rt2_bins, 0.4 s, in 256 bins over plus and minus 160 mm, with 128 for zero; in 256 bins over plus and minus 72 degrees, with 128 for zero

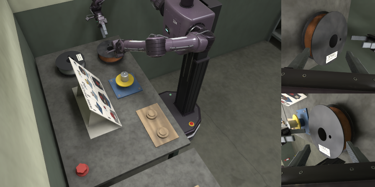R 434 -418 133, 0 74 -67, -1 -67 -74, 85. L 435 -225 134, 0 -74 -67, -1 -67 74, 86. Base. Camera 808 977 1173, -28 -57 -77, -90 43 1

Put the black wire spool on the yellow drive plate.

0 128 128 126 128 128 128 58 128 128 125 128 128 128 57 128 128 128
